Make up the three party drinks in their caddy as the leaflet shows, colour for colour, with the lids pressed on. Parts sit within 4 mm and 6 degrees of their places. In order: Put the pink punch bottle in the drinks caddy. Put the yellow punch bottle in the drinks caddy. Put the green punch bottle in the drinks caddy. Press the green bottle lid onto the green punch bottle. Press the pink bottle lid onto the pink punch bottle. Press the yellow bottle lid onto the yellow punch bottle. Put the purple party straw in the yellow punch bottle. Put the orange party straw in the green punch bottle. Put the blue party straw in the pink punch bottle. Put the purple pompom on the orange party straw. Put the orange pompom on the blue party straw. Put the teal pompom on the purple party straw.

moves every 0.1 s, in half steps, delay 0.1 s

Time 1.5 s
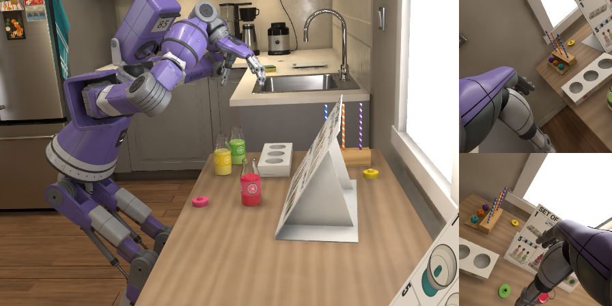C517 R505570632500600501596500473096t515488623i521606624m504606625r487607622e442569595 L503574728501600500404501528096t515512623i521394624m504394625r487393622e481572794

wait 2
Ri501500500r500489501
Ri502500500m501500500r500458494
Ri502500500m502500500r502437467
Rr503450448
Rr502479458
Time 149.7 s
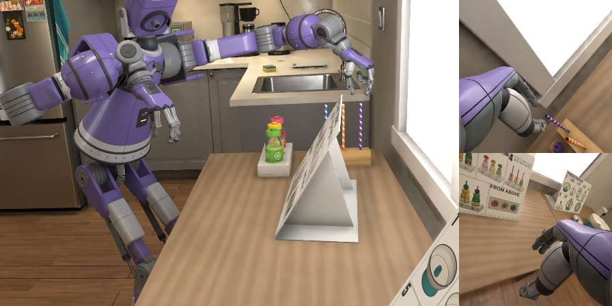C517 R453591573500600501566501425067t515506625i524588626m507588625r490540566e368565568 L599588660500600500410500544015t515474624i515432626m506457574r490460566e531548729

L504508499
hold
hold
L500504500
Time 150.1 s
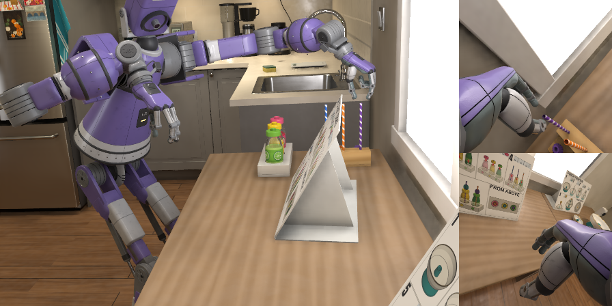C517 R453591573500600501566501425067t515506625i524588626m507588625r490540566e368565568 L600590660500600500410500544015t515474624i515432626m506457574r490460566e531548729

L500506500
L501510502
L501510502
L500514500e501498502
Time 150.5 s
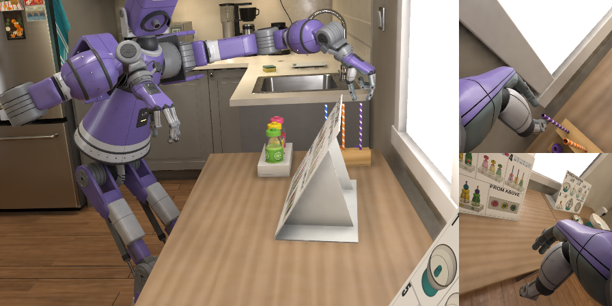C517 R453591573500600501566501425067t515506625i524588626m507588625r490540566e368565568 L600592660500600500410500544015t515474624i515432626m506457574r490460566e531549729

L500518500
L500516500
L500512500
L500516500
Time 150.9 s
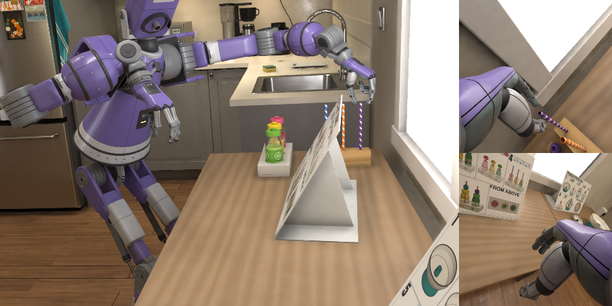C517 R453591573500600501566501425067t515506625i524588626m507588625r490540566e368566568 L600594660500600500410500544015t515474624i515432626m506457574r490460566e531549729

L500518500
L499516498
L497514499
L500510500
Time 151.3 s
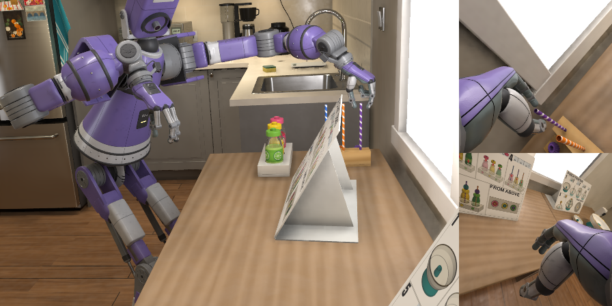C517 R453591573500600501566501425067t515506625i524588626m507588625r490540566e368566568 L600598660500600500410500544015t515474624i515432626m506457574r490460566e531551730

L500506500
hold
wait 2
Lt500494500i500506500
hold
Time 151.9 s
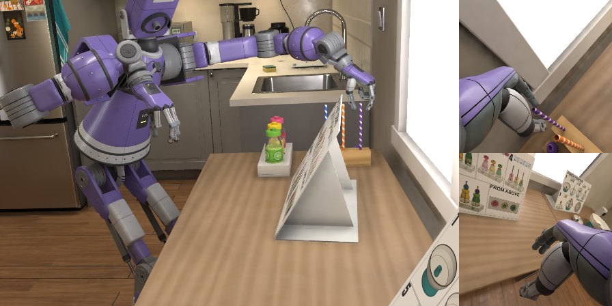C517 R453591573500600501566501425067t515506625i524588626m507588625r490540566e368566568 L599599660500600500410500544015t515474624i515432626m506457574r490460566e531551730

Li500506500
Lt500496500i501506500
Lt500496500i501506500
Lt500496500i501506500
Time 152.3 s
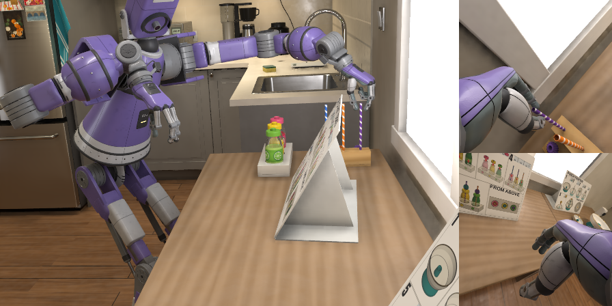C517 R453591573500600501566501425067t515506625i524588626m507588625r490540566e368566568 L599599660500600500410500544005t515468624i516439626m506457574r490460566e531551730

Lt500496500i500506500
Lt500496500i501506500
Lt500499500i500504499
Lt500495498i501506497m500500499r501500499
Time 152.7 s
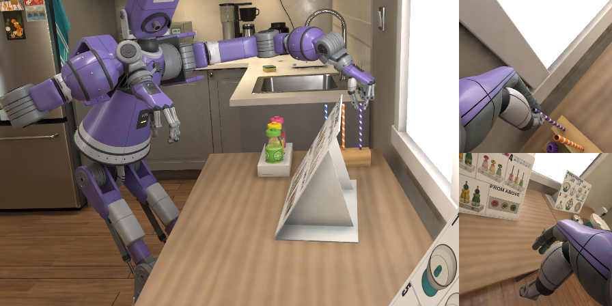C517 R453591573500600501566501425067t515506625i524588626m507588625r490540566e368566568 L599599660500600500410500544000t515465625i516445627m506457574r490460566e531551730

Lt501490496i501509496m500500497r501500497
Lt501486496i501507497
Lt502487496i501505497m500500497r500500497
Lt502488496i501505497m500500497r500500497
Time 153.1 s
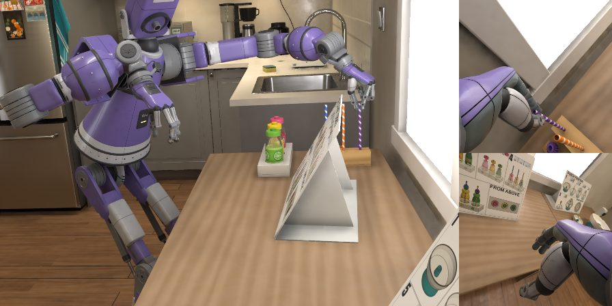C517 R453591573500600501566501425067t515506625i524588626m507588625r490540566e368566568 L599599660500600500410500544000t514466625i517449625m506457572r490460563e531551730

Li501505497m500500497r500500497
hold
Lm500500497r500500497
hold
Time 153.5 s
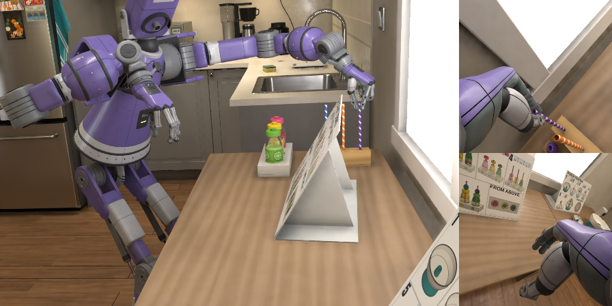C517 R453591573500600501566501425067t515506625i524588626m507588625r490540566e368566568 L599599660500600500410500544000t515466624i517449625m506456568r490460560e531551730

hold
L502498499i501505498m500500497r500499498
L504494499
L504490499
L504486499t503488497m500499499r499498499
